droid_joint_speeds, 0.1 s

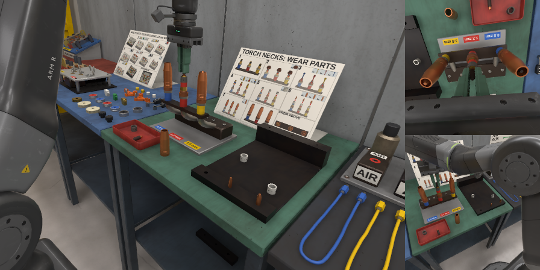R joints -21 40 49 0 91 -149, 642 159 230, 0 0 -100, 17 99 0, 9. Torso joints 413. Base. Camera 56 -346 390, 73 52 -45, 60 -80 5

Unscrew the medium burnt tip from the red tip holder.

[0.00, 0.01, 0.02, 0.00, -0.02, -0.46, 0.78, 0.000, 0.000, 0.000, 0.00]
